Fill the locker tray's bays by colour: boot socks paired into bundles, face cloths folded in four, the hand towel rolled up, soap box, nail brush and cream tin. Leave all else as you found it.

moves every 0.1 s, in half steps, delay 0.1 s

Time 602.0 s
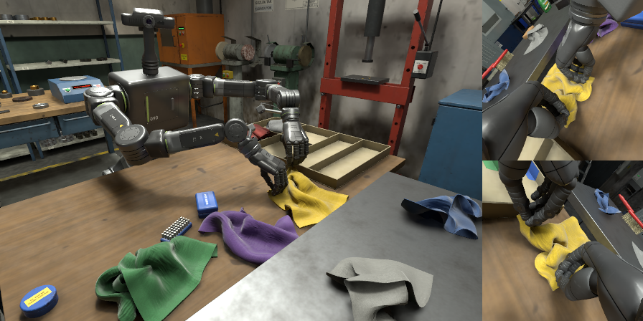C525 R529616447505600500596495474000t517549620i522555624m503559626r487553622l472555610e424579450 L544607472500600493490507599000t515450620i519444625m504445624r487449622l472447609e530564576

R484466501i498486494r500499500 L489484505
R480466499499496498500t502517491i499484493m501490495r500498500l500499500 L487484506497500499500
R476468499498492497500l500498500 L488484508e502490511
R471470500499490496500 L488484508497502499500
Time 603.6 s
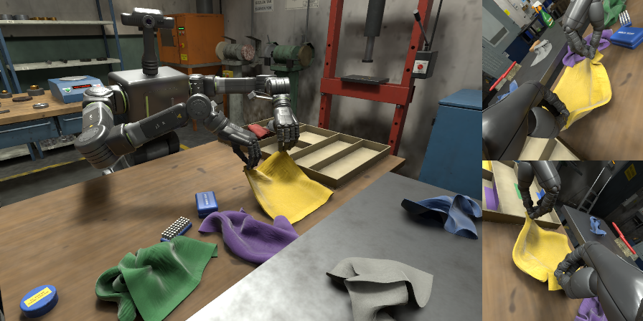C525 R508594447514599500599486497000t517551620i523556625m503557626r487550622l472553610e404575437 L538595477502599486493514599000t515449620i519444625m504445624r487449622l472447609e531560586

hold
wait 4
L497498499
hold
hold
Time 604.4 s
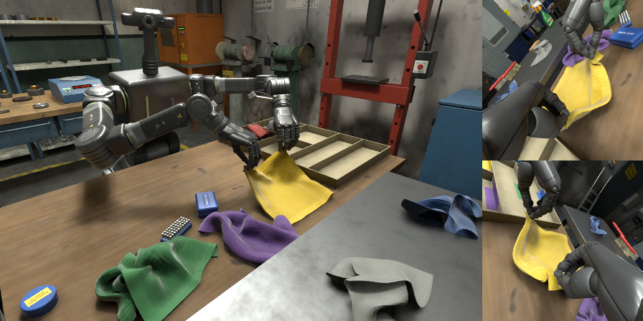C525 R509594447514599500599486497000t517551620i523556625m503557626r487550622l472553610e404575437 L538595477502599486493514599000t515449620i519444625m504445624r487449622l472447609e531560586

hold
R477494508500496500500 L484494513500504500500
R458490516500494500500 L471490526500506500500
R450486518500494500500 L464486533500506500500
R453486519500494500500 L465486530500506500500
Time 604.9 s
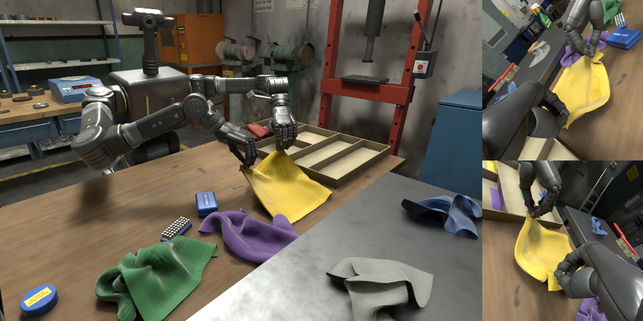C525 R505593448514599500599486499000t517551620i523556625m503557626r487550622l472553610e400576436 L535595480501599486495514599000t515449620i519444625m504445624r487449622l472447609e532560588

R454488518500494500500 L466486529500508500500
R453488516500494500500 L467488531501508502500
R452488517501492502500 L466488532501508502500e499492524
R450488518501492502500 L465490530500506500500e499492524
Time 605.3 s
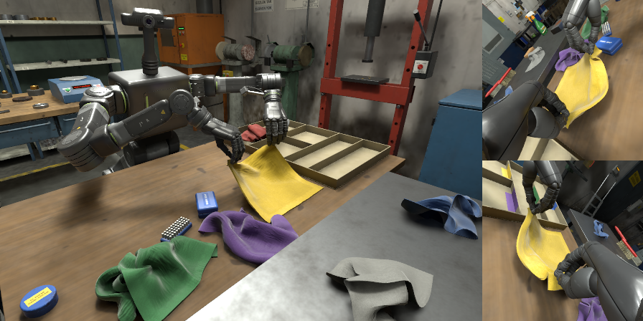C525 R495591452515599501599485504000t517551620i523556625m503557626r487550622l472553610e393576434 L528592486500599486500514599000t515449620i519444625m504446624r487449622l472447609e532560594

R452488517500494500500 L465488530500506500500e499494527
R453488516500494500500 L466490529501506502500
R454488518500494500500 L466488529500508500500
R457490518501494502500 L468490528500506500500
